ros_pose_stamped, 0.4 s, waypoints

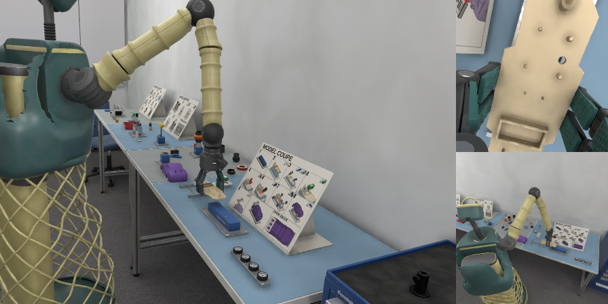R 287 -662 931, 0 0 -100, -88 48 0, 75. Base. Camera -867 -1480 1472, 81 52 -26, 55 -83 6
pose: {position: {x: 0.2867, y: -0.6619, z: 0.9312}, orientation: {x: -0.509, y: 0.861, z: 0.000, w: 0.003}}
gripper: {position: 0.0748}
base: {forward: 0.0000, left: 0.0000, turn_left: 0.000}

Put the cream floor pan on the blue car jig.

pose: {position: {x: 0.2320, y: -0.7557, z: 0.9321}, orientation: {x: -0.500, y: 0.866, z: -0.002, w: 0.000}}
gripper: {position: 0.0639}
